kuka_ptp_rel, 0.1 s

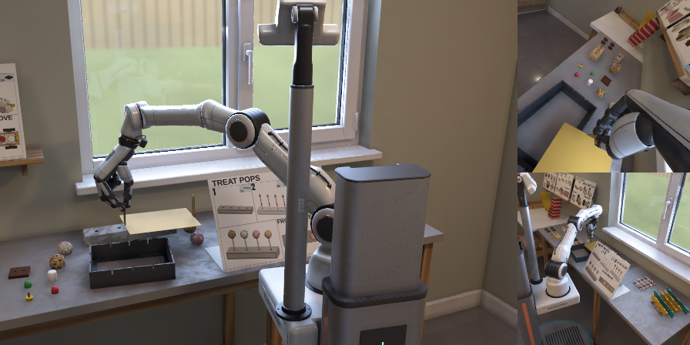R joints -44 46 51 -5 80 -78, 538 551 181, 4 -25 -97, -7 97 -25, 0, tips 22 56 176, 36 72 178, 10 74 177, -14 61 80, -31 59 72. Torso joints 481. Base. Camera -1197 548 832, 92 -24 -30, -25 -97 2

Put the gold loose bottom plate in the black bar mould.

PTP_REL {A1 -1.19, A2 0.15, A3 -0.25, A4 -0.28, A5 -0.79, A6 2.20}
